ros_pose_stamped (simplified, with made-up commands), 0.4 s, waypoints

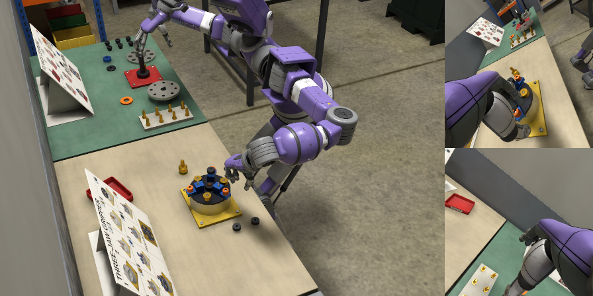R 422 -156 331, 0 0 -100, 100 0 0, 96, tips 15 -12 123, 21 106 124, 4 106 125, -13 107 122. L 377 446 143, 1 0 -100, -30 96 0, 36, tips 15 -21 124, 24 -72 125, 6 -72 125, -10 -41 66. Base. Camera 888 1447 1211, -32 -70 -64, -90 43 -2
right_pose: {position: {x: 0.4219, y: -0.1557, z: 0.3310}, orientation: {x: 0.707, y: 0.707, z: -0.001, w: 0.000}}
right_gripper: {position: 0.0960}
right_thumb: {thumb_x: 0.0149, thumb_y: -0.0119, thumb_z: 0.1231}
right_index: {index_x: 0.0211, index_y: 0.1056, index_z: 0.1242}
right_middle: {middle_x: 0.0039, middle_y: 0.1062, middle_z: 0.1253}
right_ring: {ring_x: -0.0126, ring_y: 0.1067, ring_z: 0.1216}
left_pose: {position: {x: 0.3768, y: 0.4457, z: 0.1430}, orientation: {x: -0.150, y: 0.989, z: -0.002, w: 0.004}}
left_gripper: {position: 0.0357}
left_thumb: {thumb_x: 0.0148, thumb_y: -0.0212, thumb_z: 0.1240}
left_index: {index_x: 0.0238, index_y: -0.0716, index_z: 0.1251}
left_middle: {middle_x: 0.0058, middle_y: -0.0721, middle_z: 0.1248}
left_ring: {ring_x: -0.0097, ring_y: -0.0406, ring_z: 0.0658}
base: {forward: 0.0000, left: 0.0000, turn_left: 0.000}

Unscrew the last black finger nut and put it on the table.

right_pose: {position: {x: 0.4219, y: -0.1558, z: 0.3311}, orientation: {x: 0.707, y: 0.707, z: -0.001, w: 0.000}}
left_pose: {position: {x: 0.3954, y: 0.3948, z: 0.1467}, orientation: {x: 0.316, y: 0.949, z: 0.001, w: -0.003}}
left_gripper: {position: 0.0361}
left_thumb: {thumb_x: 0.0150, thumb_y: -0.0212, thumb_z: 0.1240}
left_middle: {middle_x: 0.0058, middle_y: -0.0730, middle_z: 0.1248}
left_ring: {ring_x: -0.0098, ring_y: -0.0406, ring_z: 0.0659}
base: {forward: -0.0001, left: 0.0000, turn_left: 0.000}
